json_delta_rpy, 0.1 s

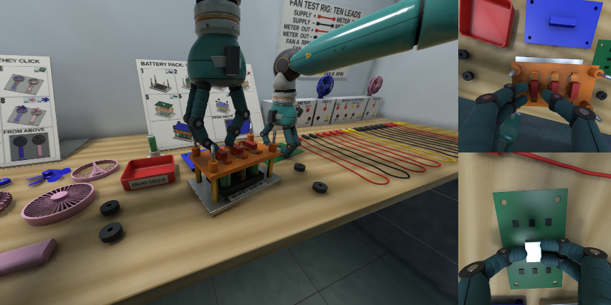R 607 -199 1, 0 0 -100, -89 -46 0, 17, tips 0 -19 129, 12 15 130, -12 15 130. L 448 -20 107, 0 1 -100, 46 -89 -1, 21, tips 0 20 146, 12 -18 146, -12 -18 146. Head -6 25. Camera 195 -10 201, 90 -9 -42, -10 -99 0

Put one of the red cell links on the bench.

{"right": {"position": {"x": -0.1, "y": 0.2, "z": -0.5}, "grip": 0.15, "thumb": {"thumb_x": 0.0, "thumb_y": -2.7, "thumb_z": 0.6}, "index": {"index_x": 0.0, "index_y": 2.1, "index_z": 0.6}, "middle": {"middle_x": 0.0, "middle_y": 2.6, "middle_z": 0.6}}, "left": {"position": {"x": -0.2, "y": 0.1, "z": -4.3}, "grip": 0.10, "thumb": {"thumb_x": 0.0, "thumb_y": -3.0, "thumb_z": 0.0}, "index": {"index_x": 0.0, "index_y": 2.1, "index_z": 0.0}, "middle": {"middle_x": 0.0, "middle_y": 2.1, "middle_z": 0.0}}}
